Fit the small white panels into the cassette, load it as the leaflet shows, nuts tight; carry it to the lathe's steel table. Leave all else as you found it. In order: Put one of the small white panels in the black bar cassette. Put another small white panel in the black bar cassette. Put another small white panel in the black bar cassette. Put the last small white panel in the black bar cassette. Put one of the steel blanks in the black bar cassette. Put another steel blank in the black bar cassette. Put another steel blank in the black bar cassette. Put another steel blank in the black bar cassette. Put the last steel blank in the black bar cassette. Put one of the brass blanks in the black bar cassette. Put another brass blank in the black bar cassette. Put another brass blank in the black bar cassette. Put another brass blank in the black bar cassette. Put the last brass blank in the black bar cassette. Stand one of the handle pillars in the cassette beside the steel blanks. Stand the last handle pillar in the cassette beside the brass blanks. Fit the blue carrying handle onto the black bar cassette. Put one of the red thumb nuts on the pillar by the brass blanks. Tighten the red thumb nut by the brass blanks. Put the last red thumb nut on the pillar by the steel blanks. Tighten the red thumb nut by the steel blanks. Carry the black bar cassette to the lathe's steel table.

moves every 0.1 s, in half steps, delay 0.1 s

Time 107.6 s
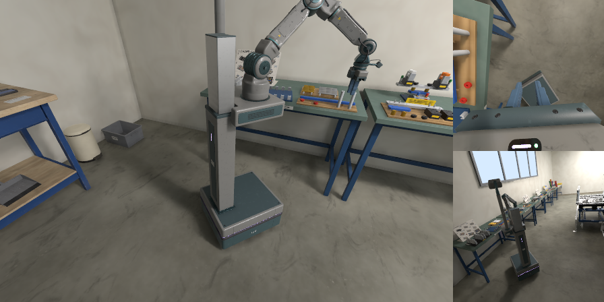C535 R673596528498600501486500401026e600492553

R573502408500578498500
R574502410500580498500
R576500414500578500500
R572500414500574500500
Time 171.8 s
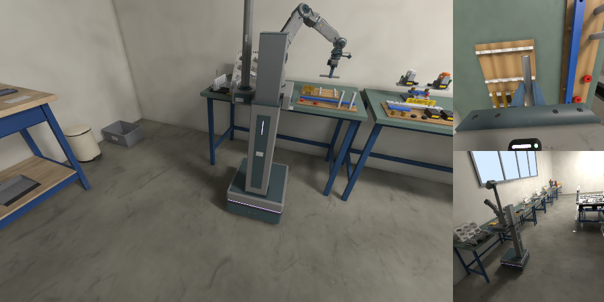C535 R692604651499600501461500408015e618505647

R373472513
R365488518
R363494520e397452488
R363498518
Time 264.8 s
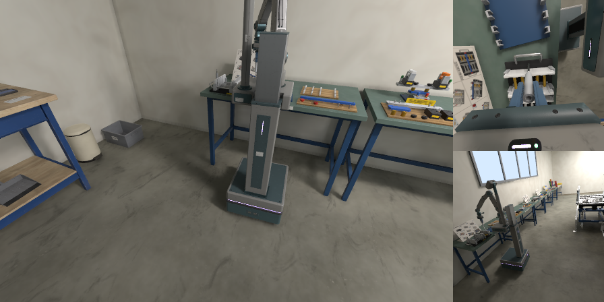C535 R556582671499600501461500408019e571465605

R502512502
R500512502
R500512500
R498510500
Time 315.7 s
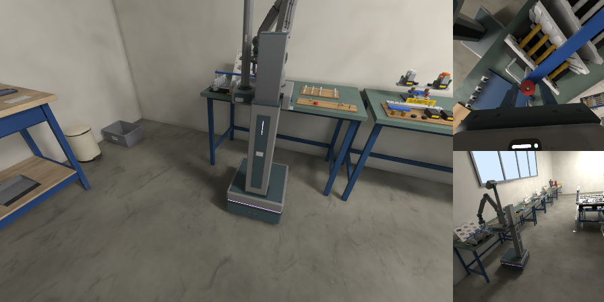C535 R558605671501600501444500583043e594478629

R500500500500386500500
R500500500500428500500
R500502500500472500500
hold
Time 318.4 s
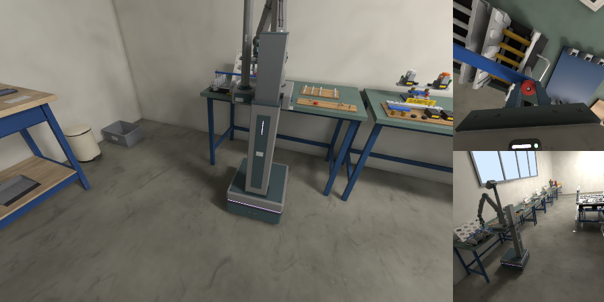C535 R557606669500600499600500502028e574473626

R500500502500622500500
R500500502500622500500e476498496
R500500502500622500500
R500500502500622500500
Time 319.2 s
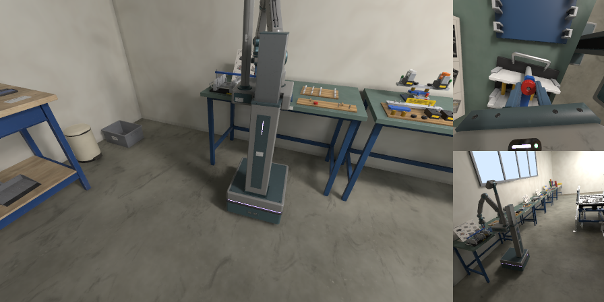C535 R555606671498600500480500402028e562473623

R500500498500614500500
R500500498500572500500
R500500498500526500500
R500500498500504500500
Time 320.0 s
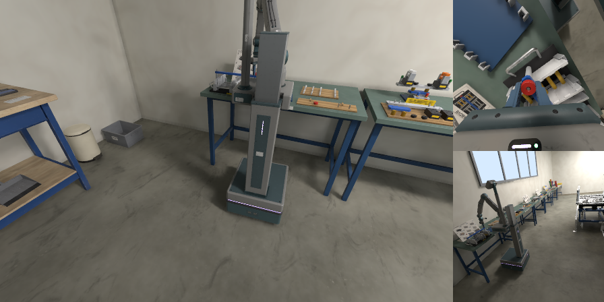C535 R556606672499600501419500441028e556473622

R500500500500378500500
R502498500500376500500
R502500498500376500500
R502500500500378500500
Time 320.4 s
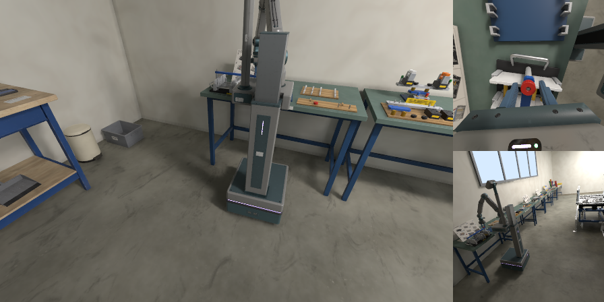C535 R555606670499600500494500400043e561473623

R500500502500378500500e539500507
R500500502500378500500
R500500500500378500500
R500500500498378500500
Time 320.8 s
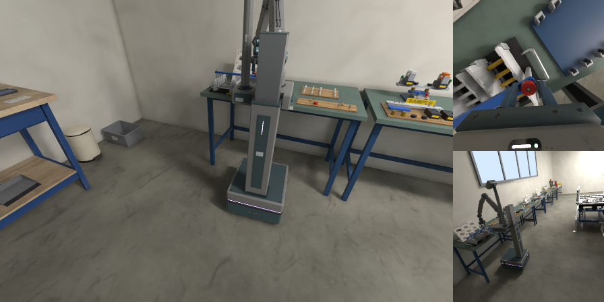C535 R556606669500600499574500433043e569473625

R500500500498378500500
R500500500500378500500
R500500498500378500500
R500500498500378500500
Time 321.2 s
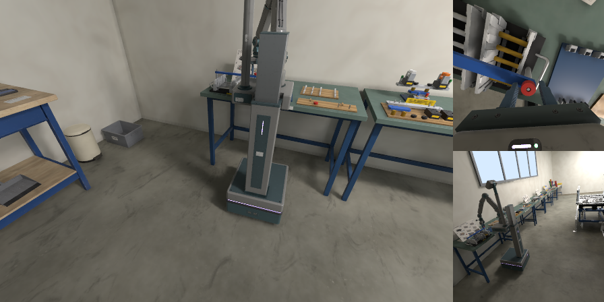C535 R557606669501600499599500516043e575473626

R500500500500378500500
R502500500498378500500
R502500500498378500500
R500500500500378500500
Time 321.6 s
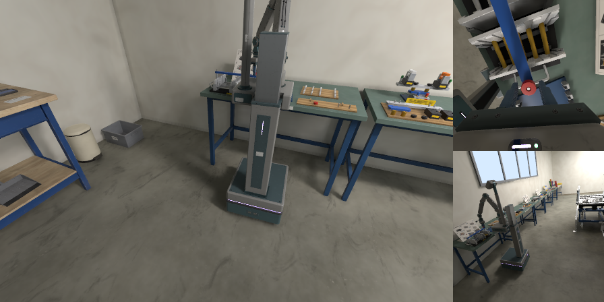C535 R558606669501600499550500587043e582475627

R500500500500378500500e547514509
R500500500500378500500
R502500502500378502500
R500502500500378502500
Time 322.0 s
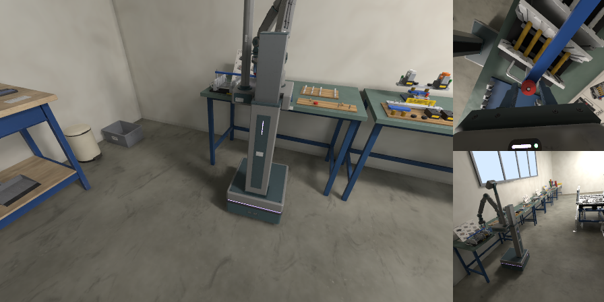C535 R558606671501600500463500593043e592478629

R500500498500378500500
R500500500500386500500
R500500502500428500500
R500500500500472500500
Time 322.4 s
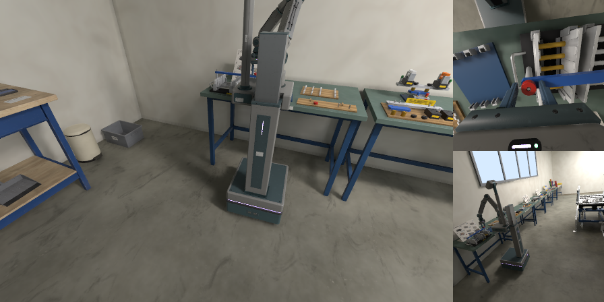C535 R557606672500600501406500535043e602482632

hold
hold
R502502500500552500460
R500502500500602500460
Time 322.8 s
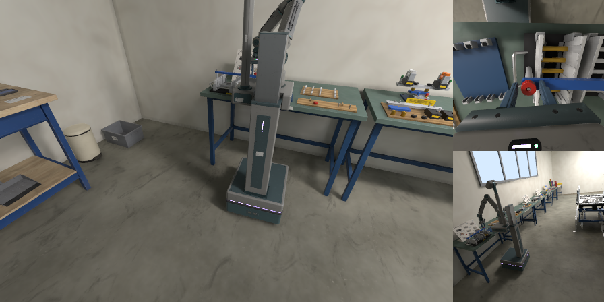C535 R557606671500600501406500533043e604483632

R498500500500622500468
R500500500500622500500
R500500500500622500500
R498500500500622500500
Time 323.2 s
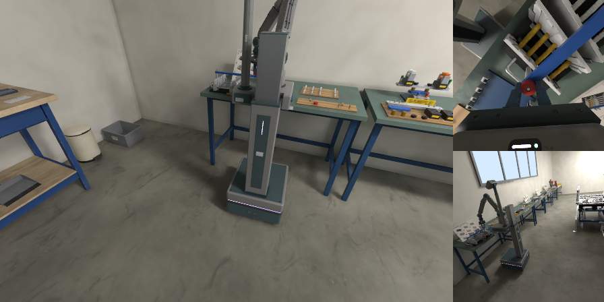C535 R558607671501600500465500594028e594478630

R498500500500622498500
R498500500500624498500
R498500502500624500500
R498500502500622500500
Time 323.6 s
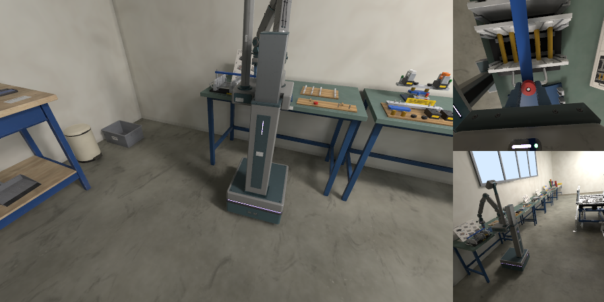C535 R558607669501600499552500585028e584475628

R500498502500622500500
R500498502500622500500e471494494
R500498502500622500500
R500498502500622500500
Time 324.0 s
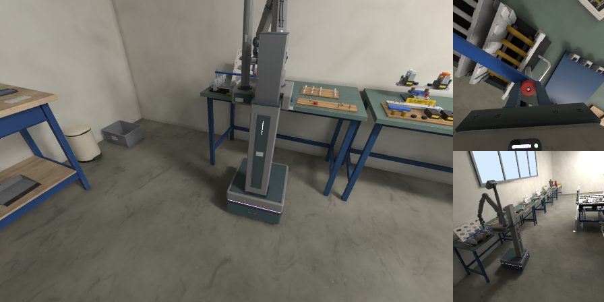C535 R557607669500600499599500513028e577474626

R500498500500622500500
R500498500500622500500
R500500500500622500500
R500500500500622500500
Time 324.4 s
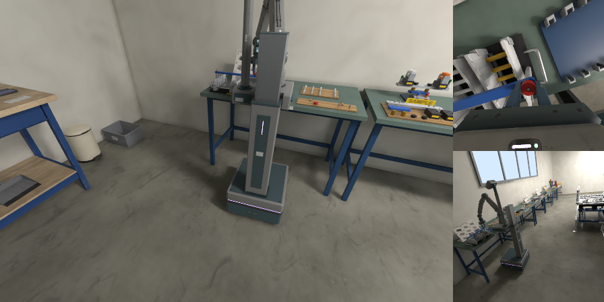C535 R555607669499600499572500431028e570473625

R500498500500622500500
R500498500500622500500
R500498500500622500500
R500498500500624500500
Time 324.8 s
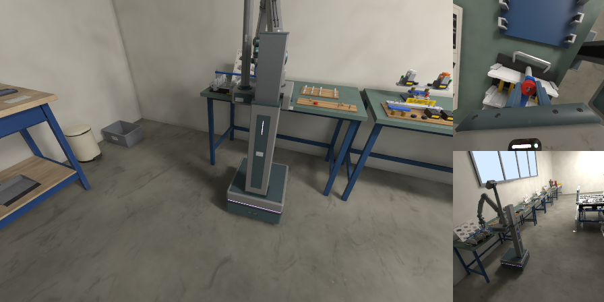C535 R555607670498600500491500400028e563473624

R500498498500622500500
R500498498500614500500
R500498498500572500500
R500498498498528500500
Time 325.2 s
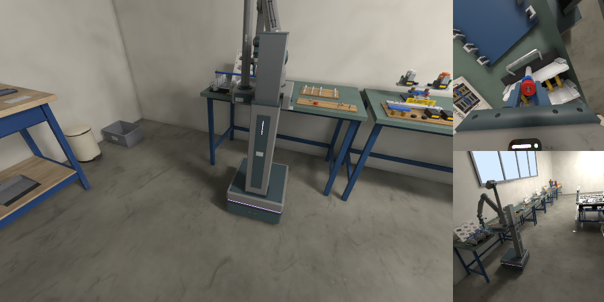C535 R556607672499600501420500440028e556473623

hold
hold
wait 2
R500498498500450500514e522498502
R502500498500400500500
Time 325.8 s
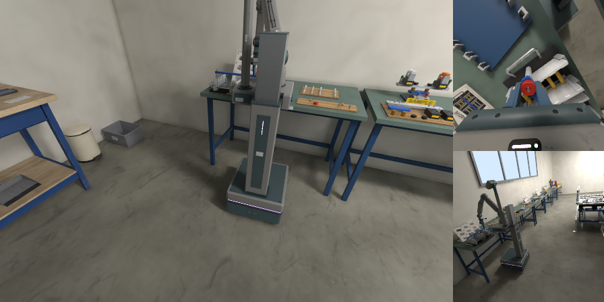C535 R556607672499600501417500444028e555474622

R504500500500378500500
R500500502500378500500
R498498502500378500500
R500498500500378500500
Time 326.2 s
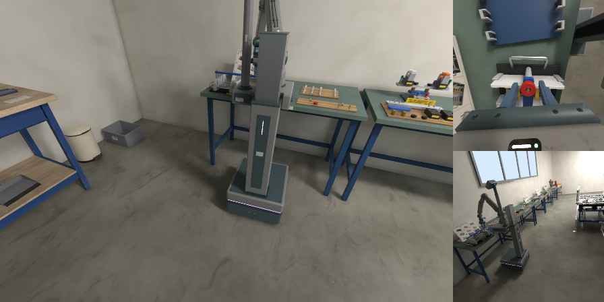C535 R555607670499600500482500402042e562473624

R502500500500378500500
R502500500500378500500
R500500500498376500500
R500500500498376500500
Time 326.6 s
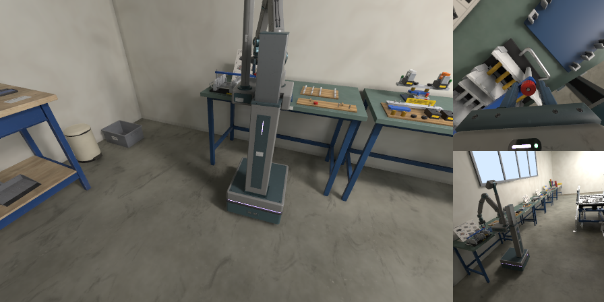C535 R556607669499600500566500425042e568473625

R500502500500378500500
R500500500500378500500
R500500498500378500500
R500500500500378500500e541506509
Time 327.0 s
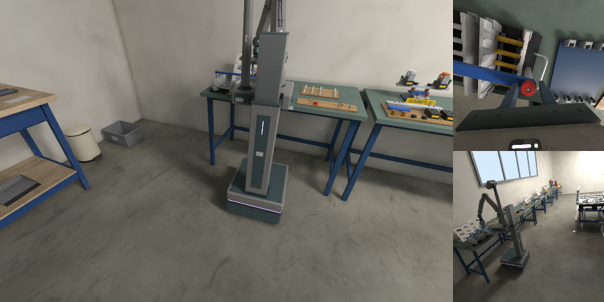C535 R557607669500600499600500505042e575474626

R500500500500378500500
R500500502500378500500
R500500500500378500500
R500500500500378500500
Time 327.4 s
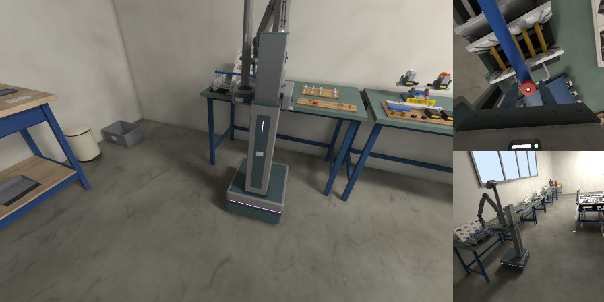C535 R558607669501600499559500581042e583475628

R500500498500378500500
R502500500500378500500
R500500500500378500500
R500500500500378500500
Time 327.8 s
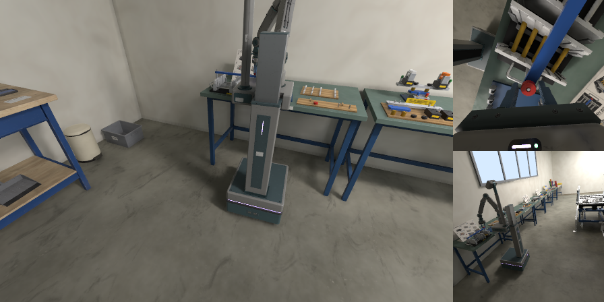C535 R558607671501600501473500596042e592478630

R500500500500378500500
R500500502500386500500e555528514
R500500500500428500500
hold
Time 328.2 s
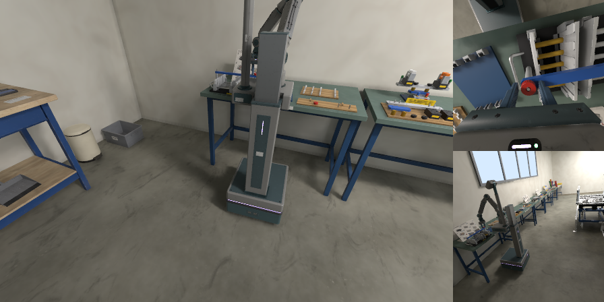C535 R557607672501600501409500541042e602482632

R500500500500496500500
R500500500
hold
R500500500500510500460
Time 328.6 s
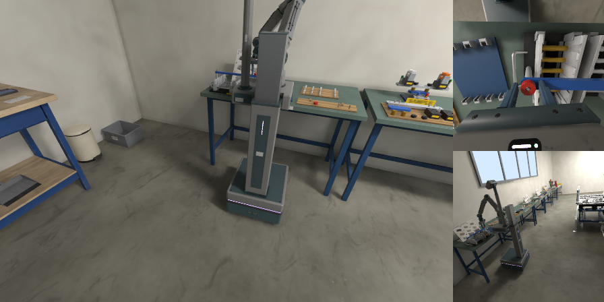C535 R557607672500600501405500530042e604484633

R500500500500550500460
R500500500500596500471
R500500500500618500500
R500500498500622500500
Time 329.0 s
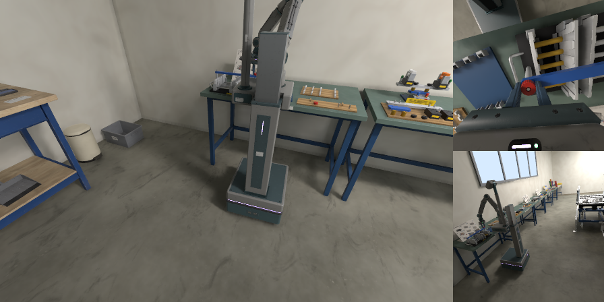C535 R558607671501600501421500561029e600481632

R500500498500622500500
R498498498500622500500
R500498500500622500500
R500498500500622500500
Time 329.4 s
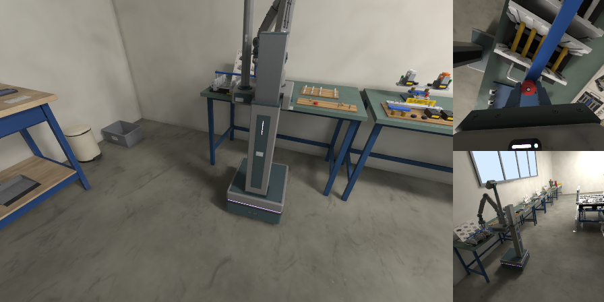C535 R558607670501600500498500600029e589477629

R500498500500624500500
R500498500500624500500
R500500500500622500500
R500500500500622500500
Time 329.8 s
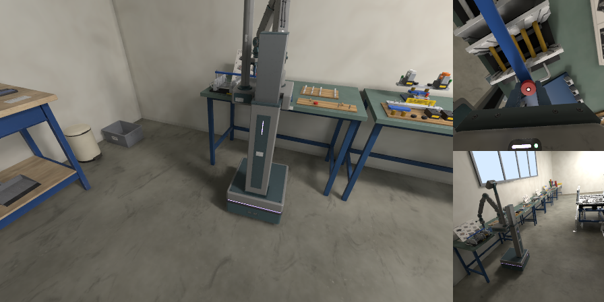C535 R558607669501600499577500564029e580474627

R500500500500622500500
R500500500500622500500
R500500500500622500500
R500500500500622500500
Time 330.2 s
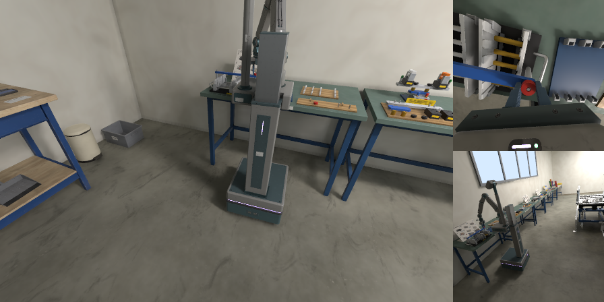C535 R556607669500600499598500480029e573473626

R500500500500622500500
R500500500500622500500e478500496
R500500500500622500500
R500500500500622500500
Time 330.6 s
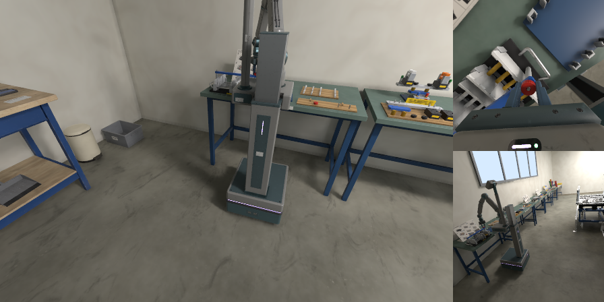C535 R555607670499600499546500411029e566473625

R500500500500622500500
R500500500500624500500
R500500500500624500500
R500500500500616500500
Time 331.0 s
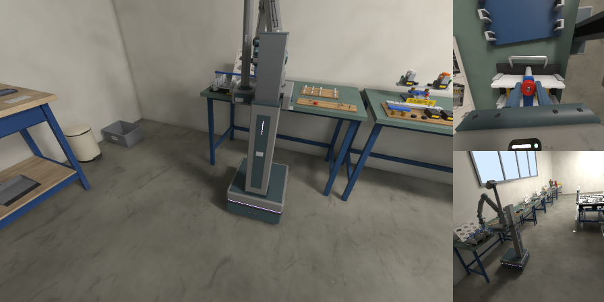C535 R555607671499600500459500409029e560473624

R500500498500574500500
R500500498
hold
hold
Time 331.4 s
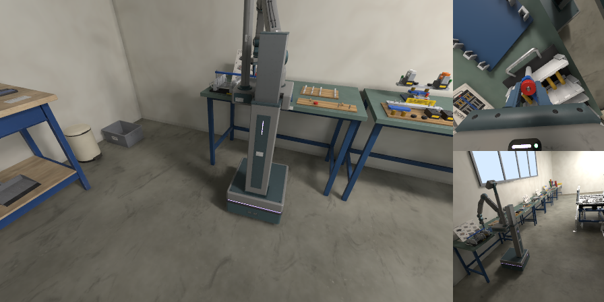C535 R556607672499600501418500443029e556474623

R500500498500516500500
R500500496500532500500
R500500498500540500500
R500500498498538500500
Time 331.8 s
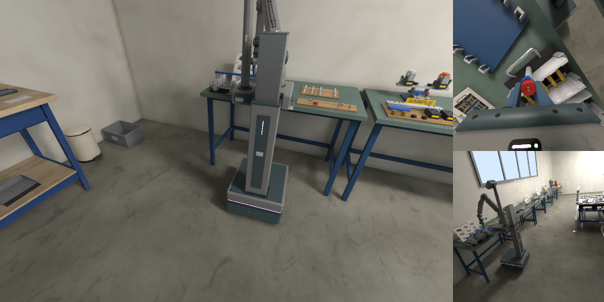C535 R556607672499600502412500452029e555474622

R500500498500524500500
R500500500500510500500
hold
hold
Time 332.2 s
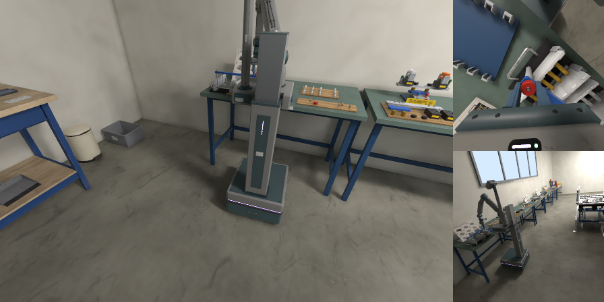C535 R556607672500600501405500468029e553474622

R500500498500452500514
R500500498500404500500
R500500500500382500500
R500500500500380500500
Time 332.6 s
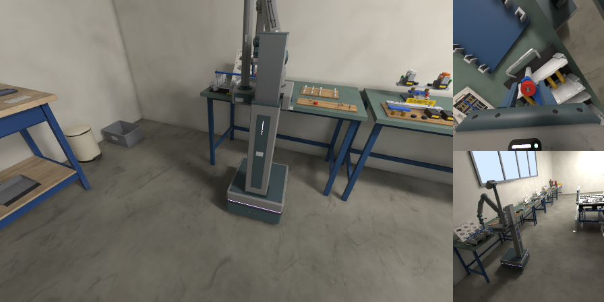C535 R556607671499600501421500439043e556473623

R500500500500382500500
R500500500500382500500
R500498502500380500500
R500498502500388500500
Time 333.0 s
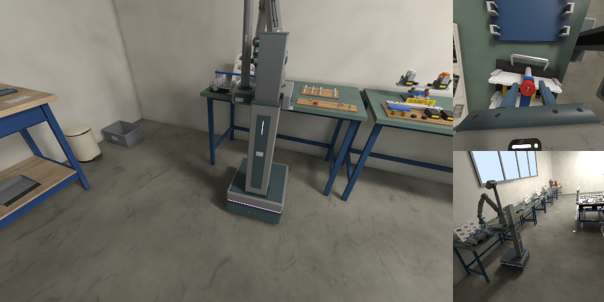C535 R555607670499600500496500400043e562473624

R500498500498430500500
R500500500498474500500
hold
hold
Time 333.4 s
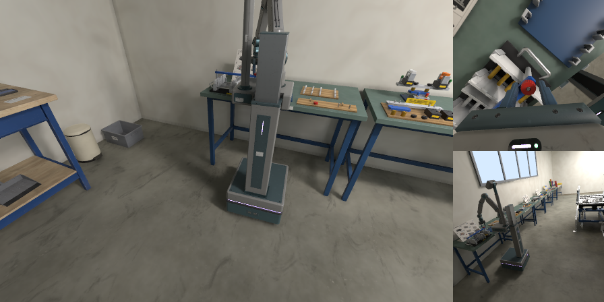C535 R555607670499600499548500412043e566473625

R500498498500550500460
R500498498500598500460
R498500498500618500462e477500494
R500502498502620500500
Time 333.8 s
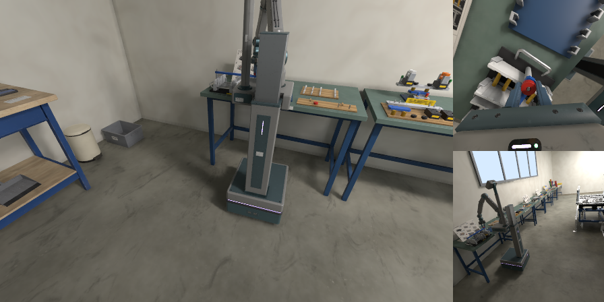C535 R555607670499600499516499401029e563473624

R504502500500620500500
R502500498500620500500
R500500498500622500500
R500500498500614500500
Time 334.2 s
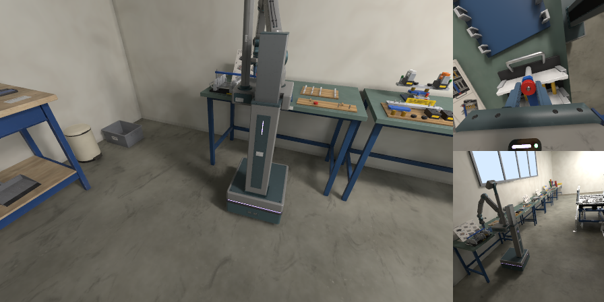C535 R555607671499600501435500424029e558473623

R500500498500574500500
hold
hold
hold
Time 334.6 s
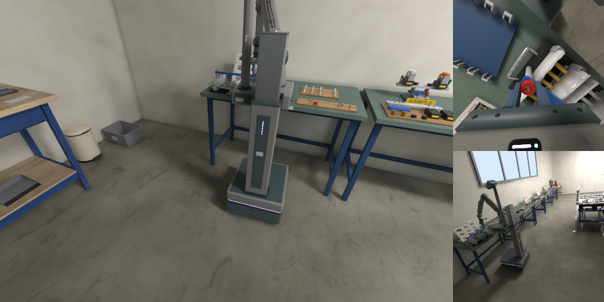C535 R556607672500600502405500468029e554474622

R500500498498500500519
hold
R500500498500500500500
R500500500
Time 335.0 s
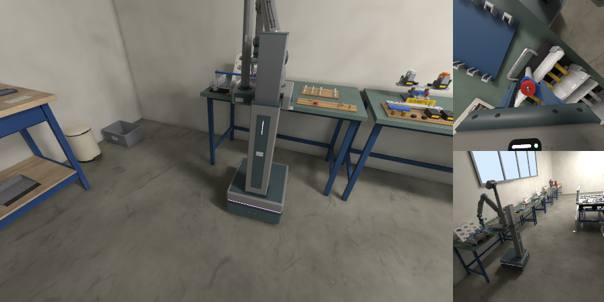C535 R556607671500600501405500468048e553474622

R502484500
R504458498
R527448488500480500500
R568466473500444500500
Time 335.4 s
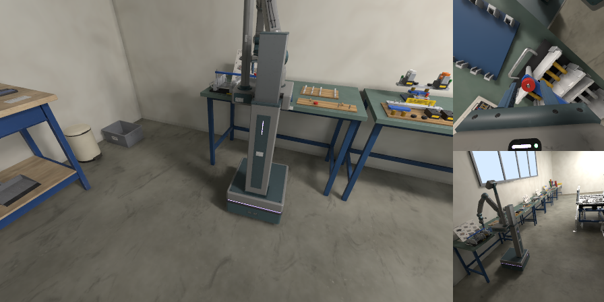C535 R557601671500600501406500467048e554472618

R606486464500416500500
R627496461500406500500
R633498456498404500500
R631500454498404498500
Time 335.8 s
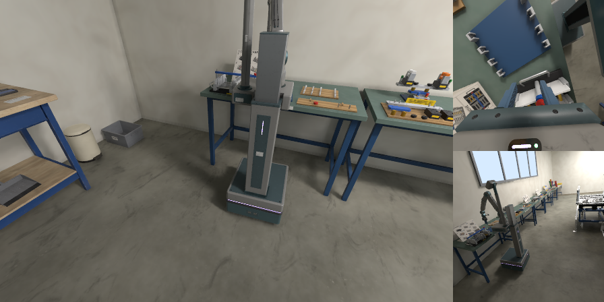C535 R578598663499600501440500420048e567468612

R627500453500406498500
R622500447500406500500
R618500441500404500500
R614500435500404498500
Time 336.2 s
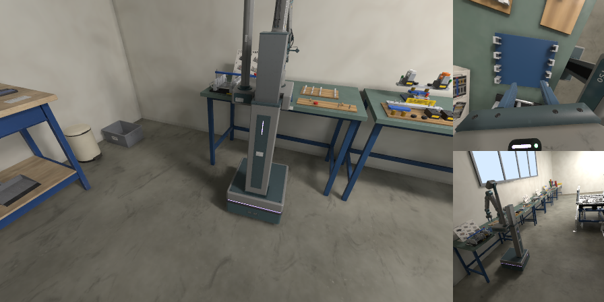C535 R604598651498600500505500400048e579467608

R609500430500404498500
R605500424500406498500
R602500418498408498500
R600500410498408498500
